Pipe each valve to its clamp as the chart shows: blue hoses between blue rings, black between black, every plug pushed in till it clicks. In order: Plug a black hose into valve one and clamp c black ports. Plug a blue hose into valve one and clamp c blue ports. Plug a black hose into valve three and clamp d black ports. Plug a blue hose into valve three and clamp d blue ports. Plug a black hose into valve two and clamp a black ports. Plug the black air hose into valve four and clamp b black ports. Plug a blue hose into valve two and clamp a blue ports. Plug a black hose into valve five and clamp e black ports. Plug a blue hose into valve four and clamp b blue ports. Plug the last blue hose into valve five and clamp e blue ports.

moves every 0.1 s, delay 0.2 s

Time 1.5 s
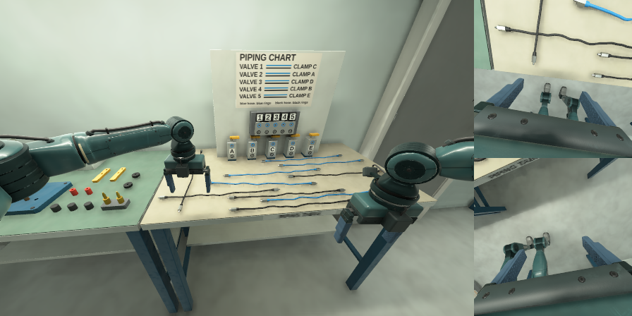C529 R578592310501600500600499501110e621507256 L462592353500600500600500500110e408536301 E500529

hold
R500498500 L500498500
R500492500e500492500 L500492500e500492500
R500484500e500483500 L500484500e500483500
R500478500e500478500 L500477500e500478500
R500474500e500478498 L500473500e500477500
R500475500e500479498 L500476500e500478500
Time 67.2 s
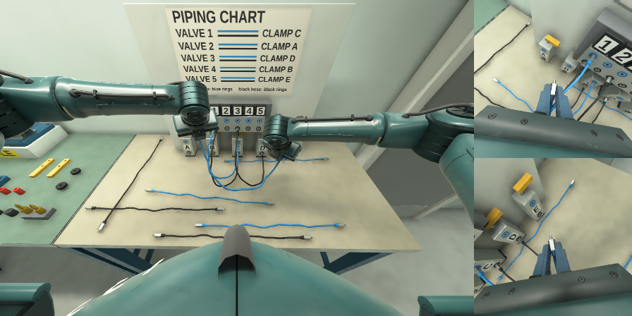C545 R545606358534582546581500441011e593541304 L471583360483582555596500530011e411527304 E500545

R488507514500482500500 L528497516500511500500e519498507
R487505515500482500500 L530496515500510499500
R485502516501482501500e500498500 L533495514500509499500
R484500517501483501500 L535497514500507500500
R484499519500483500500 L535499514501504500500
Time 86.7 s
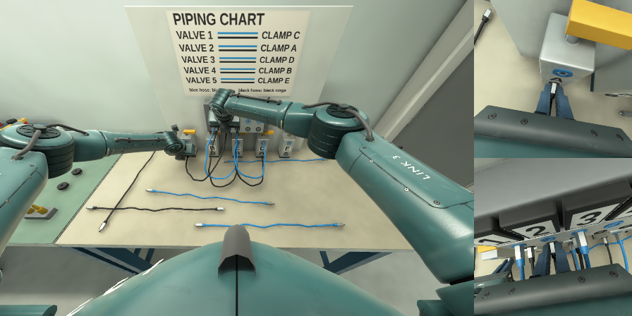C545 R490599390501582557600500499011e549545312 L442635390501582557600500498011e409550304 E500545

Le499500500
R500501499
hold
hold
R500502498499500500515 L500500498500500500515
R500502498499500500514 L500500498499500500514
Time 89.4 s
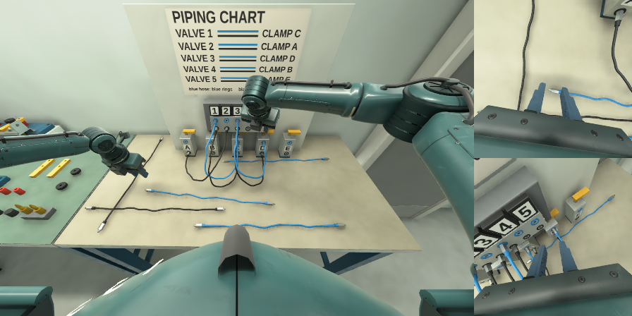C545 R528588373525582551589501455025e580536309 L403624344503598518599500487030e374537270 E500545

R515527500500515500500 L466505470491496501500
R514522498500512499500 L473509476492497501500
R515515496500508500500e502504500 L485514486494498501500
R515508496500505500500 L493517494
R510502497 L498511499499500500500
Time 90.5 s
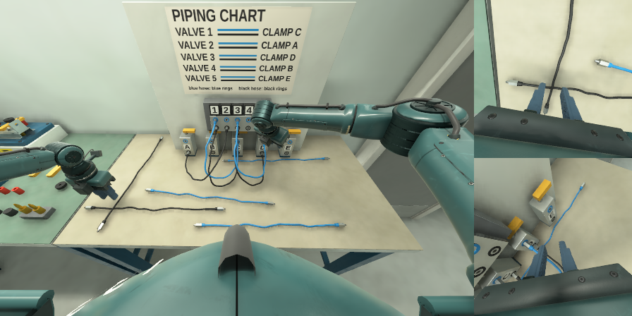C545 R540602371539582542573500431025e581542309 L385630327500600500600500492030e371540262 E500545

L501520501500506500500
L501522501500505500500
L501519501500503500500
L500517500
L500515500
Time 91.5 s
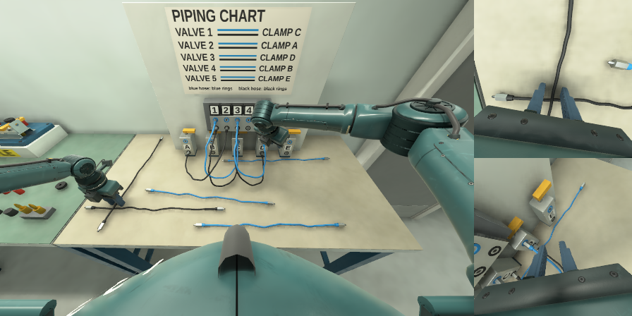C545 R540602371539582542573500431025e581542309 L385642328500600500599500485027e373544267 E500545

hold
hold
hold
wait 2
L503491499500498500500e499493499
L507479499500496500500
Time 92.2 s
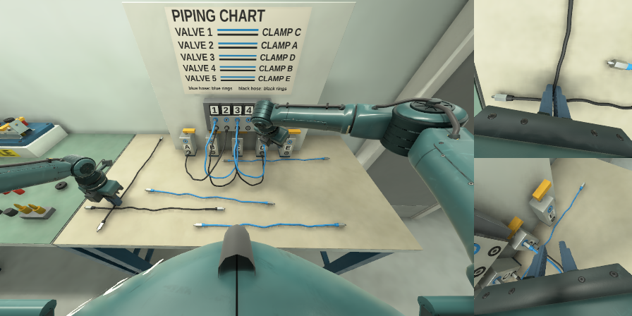C545 R540602371539582542573500431025e581542309 L385642328500600500599500485005e373544267 E500545

L513471500500493500500
L518472499500489500500
L526477500500486500500
L531485498500483500500
L535492498500482500500
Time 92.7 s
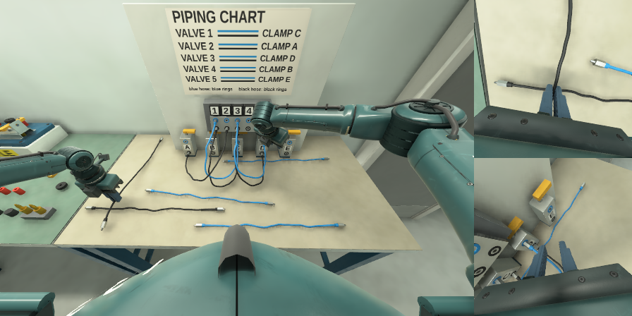C545 R540603371539582542573500431025e581542309 L392631327500600500600500499005e371540264 E500545

L536496498500482500500
L537498498500481500500e507498514
L537499498500481499500e509497516
L537500498500481499500e509497517
L537500497500481499500
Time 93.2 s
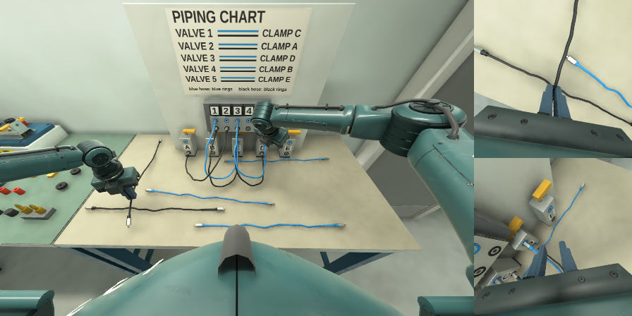C545 R540603371539582542573500431025e581542309 L411628326499600500595501532005e374539270 E500545

L539500498500481499500
L540500498500481500500
L541501497500481500500
L542501497500481499500e519501525
L543502498500481499500e522500526
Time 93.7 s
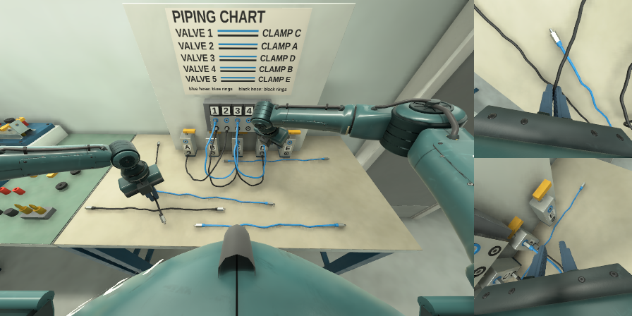C545 R540603371539582542573500431025e581542309 L432628324500600500578500563005e381540281 E500545

L544502497500481500500
L546503496500481500500
L547503497500481499500
L549504498500481499500
L549505497500481500500e537507525
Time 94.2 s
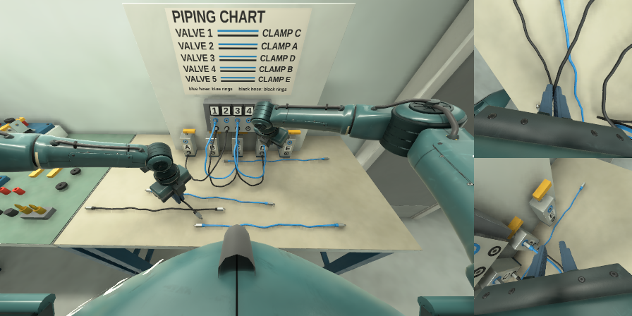C545 R540603371540582542573500431025e581542309 L456629322500600500551500586005e395542296 E500545

L549505496500481500500
L547505497500482499500
L539506497500486499500
L530507498500489500500
L524508499501491500500
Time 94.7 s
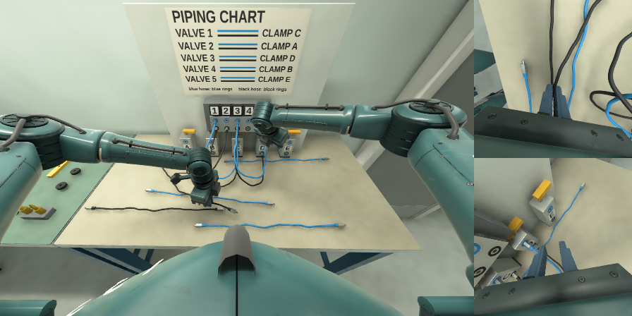C545 R540603371539582542573500431025e581542309 L481632321500600499520501598005e415548306 E500545

L521510499501493500500e522507506
L519513499500495499500
L516515499500497499500
L513515499500497500500e511519499
L510514499500497501521e509523497
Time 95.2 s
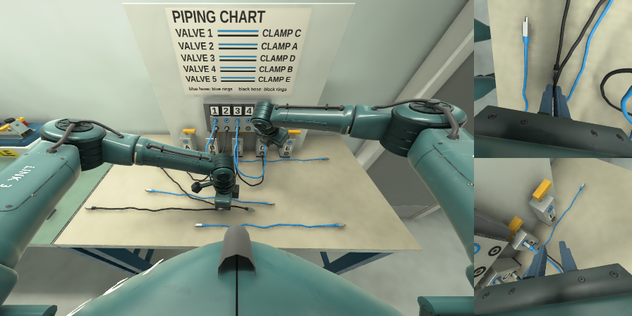C545 R540603371539582542573500431025e581542309 L493638320500600499506501600005e426553309 E500545

L506509499e504517497
L502503500
hold
hold
hold
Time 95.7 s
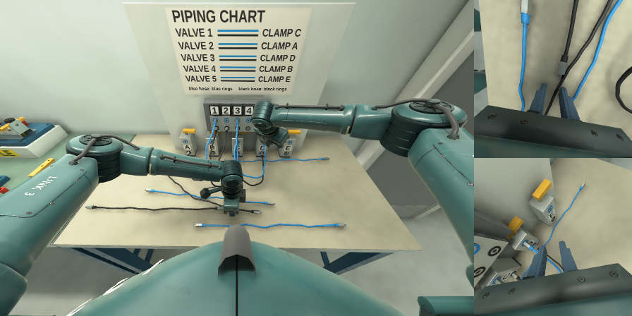C545 R540603371539582542573500431025e581542309 L497642320499600500503500600026e428559308 E500545

R498502492 L498489500500502501500
R496502484500501500500 L493478501500505502500
R499493479 L480474503501509505500
R505483479500501500504 L466476505501513507500
R509475481500500500500 L455480507501515508500e474476496
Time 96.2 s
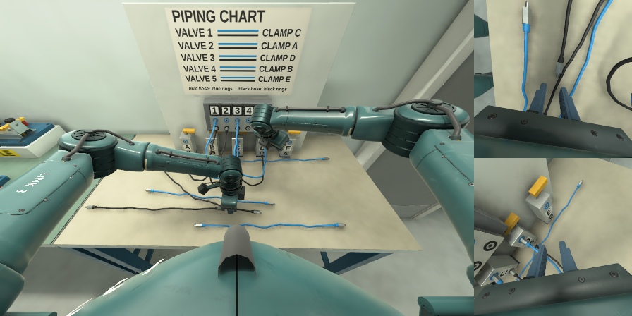C545 R540602365540582542572500431025e583542308 L493635320496600501511500599026e425554309 E500545

R510472481 L449483510502515509500e471477493
R507474481 L447487513502515509500e472480491
R503480480499501500500 L447491516502514509500
R497490479499503500500 L449494521503514509500
R489501477499505500500 L451497527504514510500
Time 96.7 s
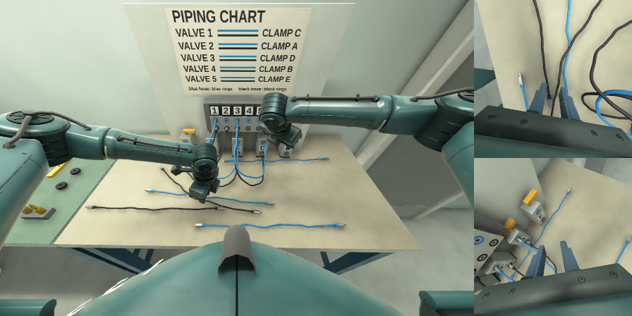C545 R543589355540582542572501431029e592535304 L466626326482598507538500593026e409543304 E500545

R481513475499507499505e483504508 L454500532505513509500e485491491
R476521474499509499503e474500511 L456501535505513509500e486492493
R475527472500510500500e469498511 L458500537506512508500e489494493
R475530470500511500500e467503510 L460498539506512507500e490494494
R476532470499512500500e467514509 L461495540505512507500
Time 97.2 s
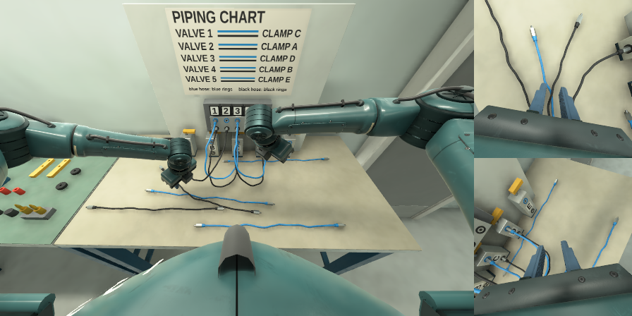C545 R534597341545582536562500421032e582536308 L442626344470593522559500581026e400540299 E500545

R477533470499512500500e469523507 L461493540505511507500e495497497
R477534469500512500504e471528504 L462492540506511506500
R479535470500512500500e470528502 L463494539506512505500
R482536475500511500500e475530499 L468499535506511505500
R486535481499509500497e480528497 L474506528506510504500
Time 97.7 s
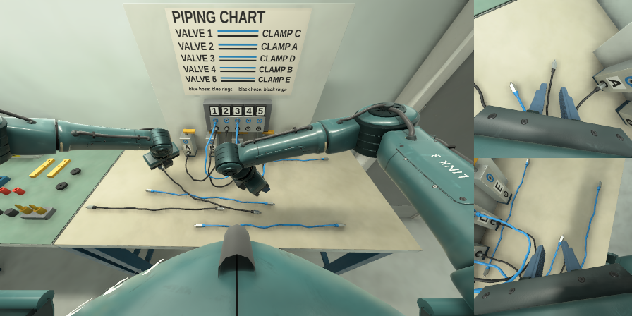C545 R521615325552582525543500410036e565547312 L421623366466586538575500566026e396537296 E500545

R492530490499506500500e486519497 L486512518504507502500
R497524497500503500500e492514497 L494517509502503501500e500516502
R499513500 L499511503501501501500e501514501
L500504500
hold
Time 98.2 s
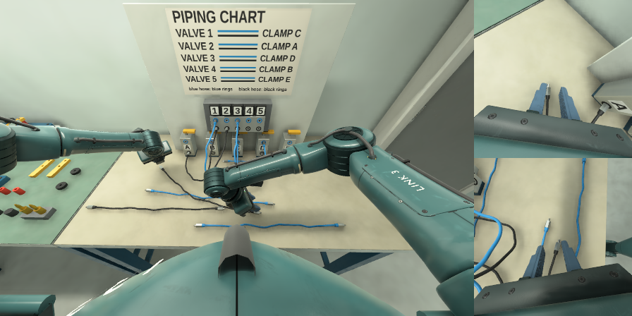C545 R517628320554582519534500406033e558557310 L414629374467582547582500557026e396543296 E500545

hold
R503511500500502500503 L499512498500497500500
R505521500500504500500 L498523497500494500500
R505523500500504500500 L498525497500495500500
R503520500500503500500 L499521499500497500500
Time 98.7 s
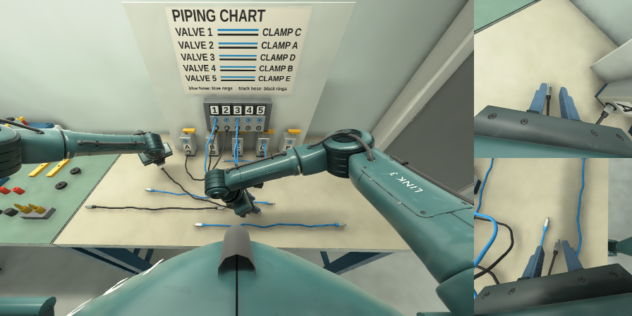C545 R518632320555582518531500405036e558559310 L413633374465582545579500561026e398545297 E500545

R501518500 L499519499500498500500
R500515500e497506497 L500516499
R500509500e497501499 L500509500
R500503500
hold
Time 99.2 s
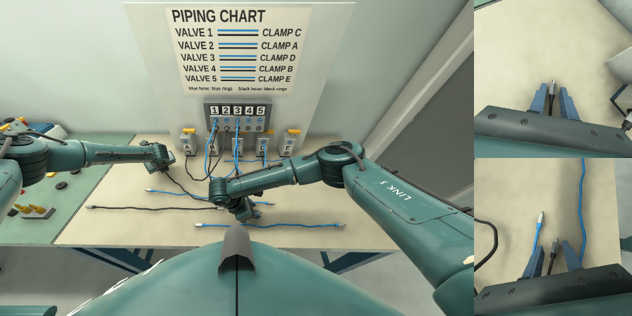C545 R519641320555582517529500404036e557564309 L413642374463582544577500563026e401551299 E500545

hold
R500503500499500501464 L500504500499500500475
hold
hold
hold
hold
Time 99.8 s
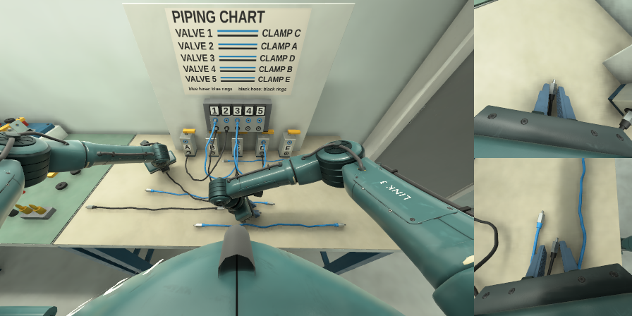C545 R518641320555582517529500404018e557564309 L414641374464582545577500563013e401551299 E500545

hold
hold
hold
R501492500 L498492498
R500478501500499500500 L500478497499500500500e492484497
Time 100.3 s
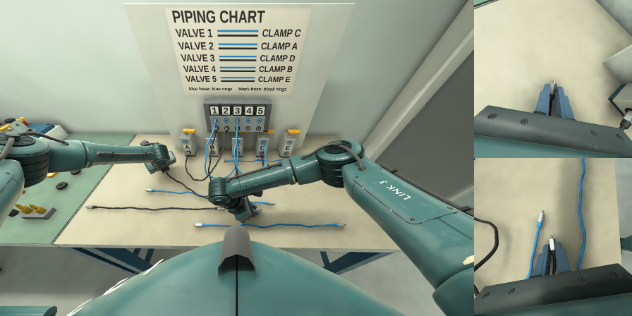C545 R518641320555582517529500404011e557564309 L414641374464582545577500563013e401551299 E500545

R498462503500498500500 L503461499501501499500e488476495
R498454503500496500500 L505455498501502499500e486474492
R499452506500493500500 L507456498502504498500e484476490
R499455508500491499500e505464505 L510462498502505497500e486479489
R500466508500491499500e501464504 L510474498502505497500
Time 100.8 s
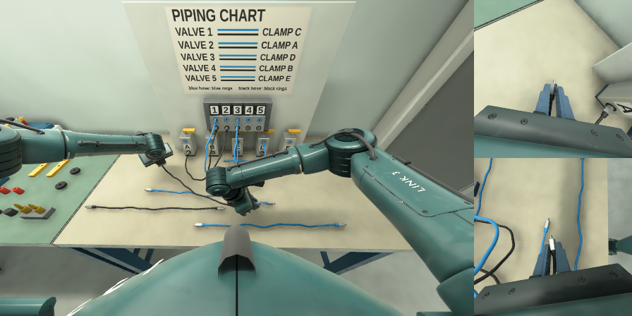C545 R518623321554582519533500406011e561552311 L415625373466582546579498562013e394539295 E500545

R501477507500492500500e503474502 L509484498502505498500
R501488504 L505493499
R500496502500499500500
hold
hold
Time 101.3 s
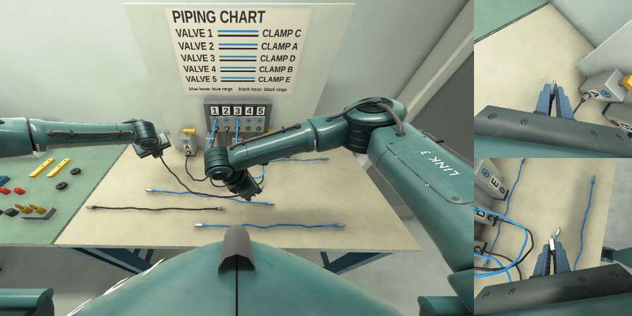C545 R518611324551582525544500410011e562542312 L419615372472581551583494555013e391536292 E500545

R501492504500496500500 L505497499500502498500
R502483509500491500500 L511493498501505497500
R503476514500486501500 L516491497502508496500
R504474518500484500500 L520493497503510496500
R504475522501483500500 L524496499503512495500
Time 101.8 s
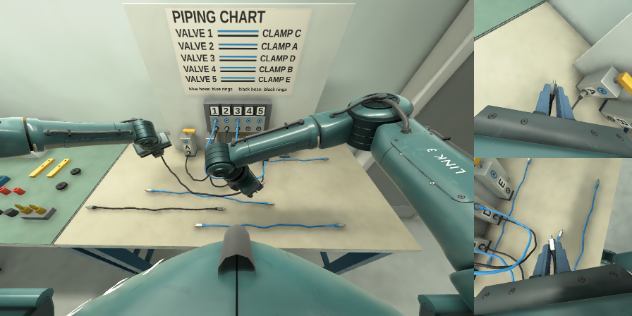C545 R519607326550582529550500413011e563540312 L421614371476582552585492552013e390536291 E500545

R503478524501482500500e515480496 L525500500503512494500
R501480526500481500500e516481495 L526502502503513493500e499501500
R500483528500481500500e516485495 L527504503502513492500
R499485530500482501500e515489495 L529505506502514492500
R497488532501482501500e513493496 L529507509502515491500
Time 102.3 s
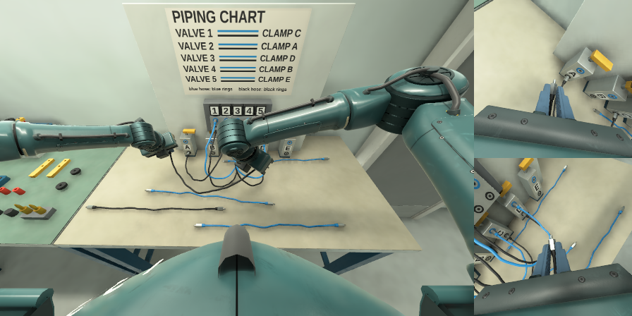C545 R520593339537582544577500437011e574528310 L435612371499580560593479530013e388536289 E500545

R495490534501481501500e509496497 L530509510502515490500
R494492535501481500500e507499498 L531511510501514490500
R493495536501482500500e504501499 L532513507501512489500
R491497536500482501500e502503500 L532513505501510489500
R490500534500482501500e500505501 L531518500500505489500
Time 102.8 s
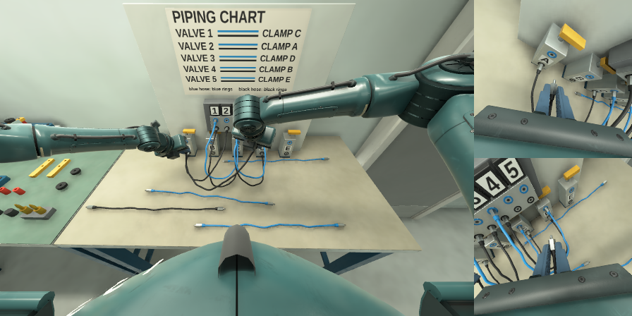C545 R518588357520582554594500466011e578526308 L451617375528576558592462505013e393540294 E500545

R490504532501483501500e498507502 L530520497500500489500
R492514529501486500500 L526524500500499490500
R495521526500489500500 L522525507501499493500
R497523521500493500500 L517522511500499496500
R499519514 L512517512500500498500
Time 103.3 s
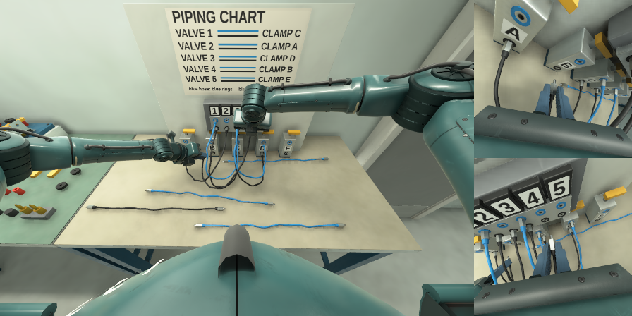C545 R513591375503582557600500495011e577531310 L467628376546568557583445500013e400552298 E500545

R500511506 L506508508
hold
hold
hold
R500500502 L500501500
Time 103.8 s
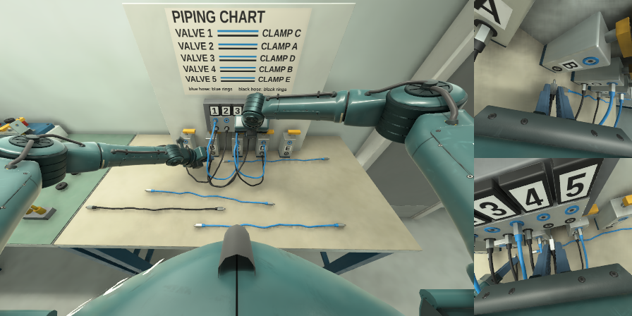C545 R513598380500582557600500500011e575535310 L472634380547567557582442500013e405554301 E500545

R500500507 L502503505500501500500
R499501511 L504504510500502500500
R499502512 L503502513
R500501511 L500499512
R500500510 L499499511e524486509
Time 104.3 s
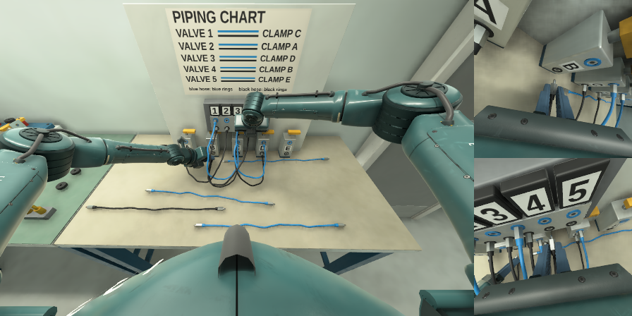C545 R513598383501582557600500499011e573536311 L473635383548567556582442498013e415547306 E500545

R500500509 L499499510e515496505
R500501510 L500500510e512501504
R500501512 L500501510e508503502
R500502514 L501501512e505505500
R500502515502499501500 L501500513e505506501
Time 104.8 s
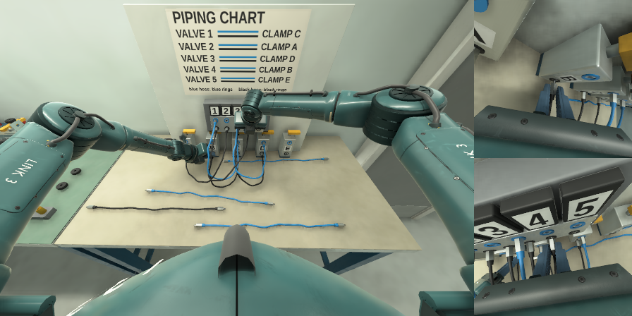C545 R513598388501583556600499499011e570537312 L472635388548567556582443498013e423544310 E500545

R500502514 L501501512
hold
hold
R500501508 L500501504
R500501502 L500501501
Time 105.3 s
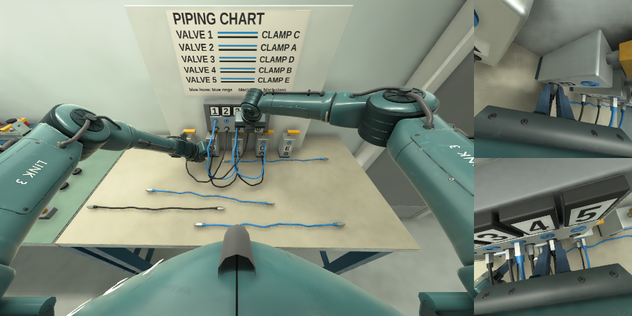C545 R513599389501583555600499500011e569538313 L472635390548568555582443499013e425545311 E500545

R500501500 L500500499
R500501499501500500500 L500500499
L500500499
hold
hold
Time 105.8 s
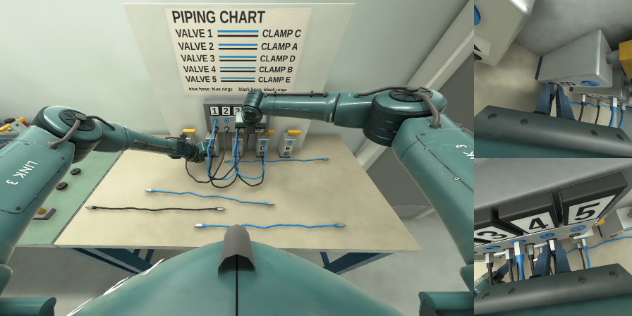C545 R513599387500582558600500500011e571537311 L472635389548567556582443499013e422545309 E500545

R500501499500500500514 L500500499500500500514
L500500498500500500512
hold
hold
hold
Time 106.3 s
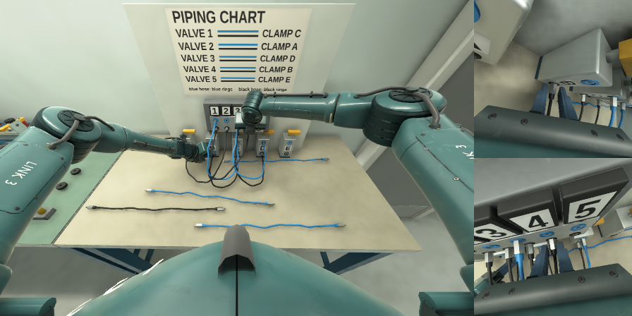C545 R513599387500582558600500500025e571537311 L472635388548567556582443499025e421546309 E500545

hold
R500494497e500492500 L494492495
R500488494500501500500 L487482489500499501500
R501482490500502500500 L481472482500498502500
R504481488499504500500 L480466477500497504500
R511485488499507500500 L482462474500494506500
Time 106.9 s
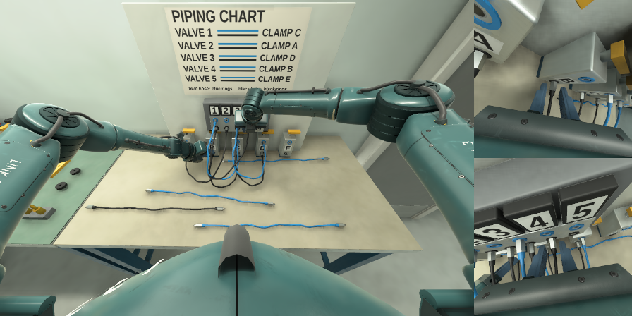C545 R513595386501582558600500499025e573533310 L469629385547568557582443500025e411540305 E500545

R517490489500509500500 L485461471499492508500
R521497489500510500500 L489463467499490510500e473484479
R524502490500512500500 L493466464498489512500e481484483
R521505491500513500500 L496472462497487512500e493482491
R517507492499512499500 L499478461497486512500e502481498
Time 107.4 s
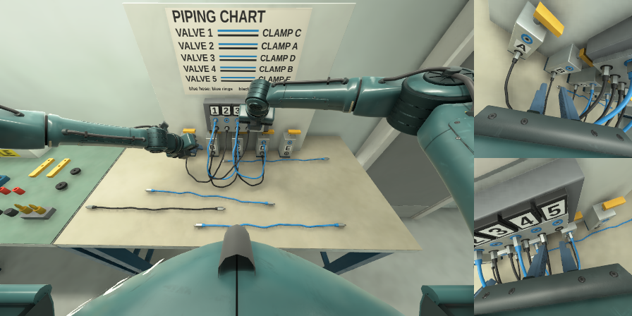C545 R521590379509582557599500484025e579530309 L460610369528573562589456512025e393530293 E500545

R513509492499512499500 L502483461497486512500e511482505
R511510493499513500500 L505486463496486511500e517484510
R511511493500513500500 L509489468495485510500e527484516
R512511494500514500500 L513491473495485511500
R514512495500514500500 L518490479494485511500
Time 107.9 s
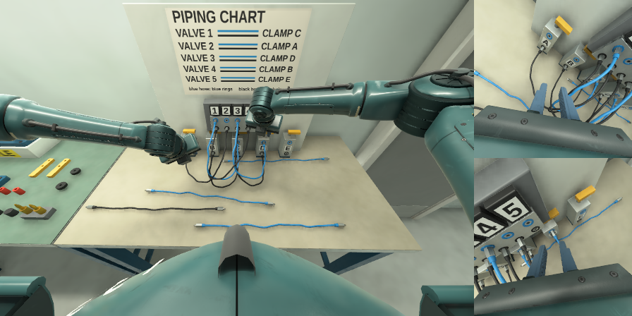C545 R529594375522582553592500461025e580531309 L461599349497580560590476536025e399521296 E500545

R516512495499515500500 L520490483494485510500
R516510495499514500500 L519488484494487508500
R514507495500511500500 L515487484495490507500
R512505494500507499500 L508486483497494504500
R509502495 L503487484498497502500
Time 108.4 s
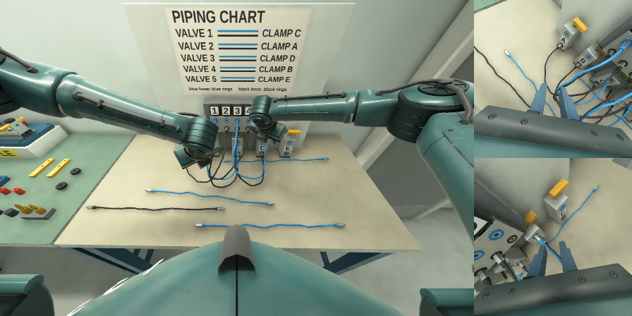C545 R537600372535582545579500439025e580534309 L469592338468582548580496559025e420516305 E500545

R505500497500501500500 L500492491
L500497497
Le502496499
hold
hold
